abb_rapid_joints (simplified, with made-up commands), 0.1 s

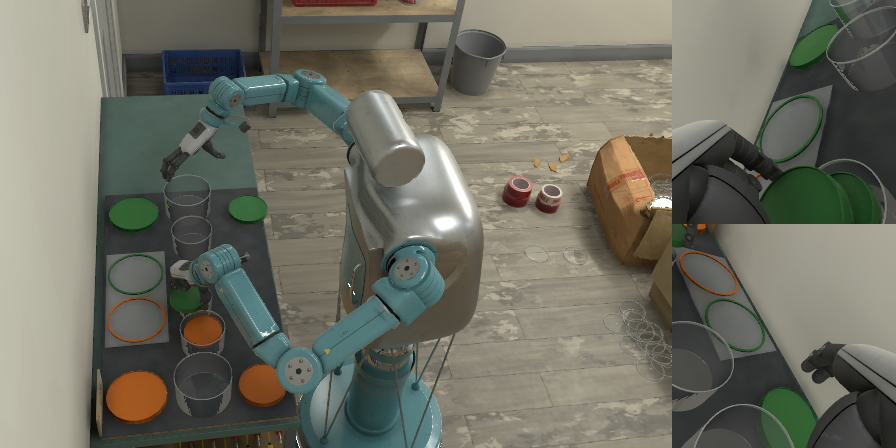R joints 62 73 -39 113 82 -71 7, 496 -332 160, 0 1 -100, 88 47 1, 96, tips 15 -36 106, 21 129 107, 4 130 109. L joints 65 22 -50 100 51 -81 13, 539 38 95, 1 -1 -100, -71 71 -1, 55, tips 15 0 125, 15 -95 126, 6 -45 63. Torso joints 268. Base. Camera 567 1257 1515, -20 -69 -69, -98 19 10
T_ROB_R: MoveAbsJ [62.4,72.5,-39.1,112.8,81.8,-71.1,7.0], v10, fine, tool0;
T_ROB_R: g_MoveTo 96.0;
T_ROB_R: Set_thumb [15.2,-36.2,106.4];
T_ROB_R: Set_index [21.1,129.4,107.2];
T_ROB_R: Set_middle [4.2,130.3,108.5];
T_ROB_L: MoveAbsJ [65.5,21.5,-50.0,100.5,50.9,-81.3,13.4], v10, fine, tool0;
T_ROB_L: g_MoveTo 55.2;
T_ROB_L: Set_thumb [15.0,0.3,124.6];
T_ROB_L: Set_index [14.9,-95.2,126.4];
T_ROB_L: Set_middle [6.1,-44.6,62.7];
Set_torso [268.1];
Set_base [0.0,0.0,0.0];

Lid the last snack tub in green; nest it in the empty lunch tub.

T_ROB_R: MoveAbsJ [59.5,77.9,-37.3,107.5,87.3,-68.0,-0.9], v300, fine, tool0;
T_ROB_R: Set_thumb [15.1,-36.4,106.2];
T_ROB_R: Set_middle [3.7,130.4,108.6];
T_ROB_L: MoveAbsJ [65.3,19.0,-51.6,101.8,48.6,-82.4,16.7], v200, fine, tool0;
T_ROB_L: g_MoveTo 40.1;
T_ROB_L: Set_thumb [15.9,-26.9,124.2];
T_ROB_L: Set_index [16.1,-69.2,127.7];
T_ROB_L: Set_middle [6.1,-44.6,62.6];
Set_base [0.0,-0.2,0.0];
